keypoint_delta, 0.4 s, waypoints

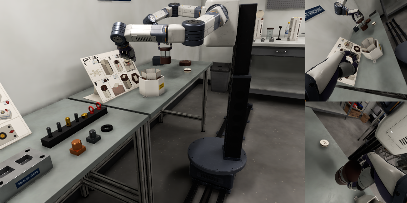R 80 254 1642, 1 100 0, 100 -1 -9, 49, tips 15 5 124, 15 93 126, 6 45 62, -10 43 56, -22 42 51. L -129 255 1134, 1 99 17, -6 17 -98, 0, tips 33 -78 94, 29 -109 121, 5 -40 64, -10 -38 59, -22 -37 55. Base. Camera 1327, -2 39 92, 100 5 0

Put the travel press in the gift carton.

R449462377522499520477500478t501523499i501476500m500500500r500500500l500500500 L500500500500499500500499500t500500500i501500500m500500500r500500500l500500500 B500500500
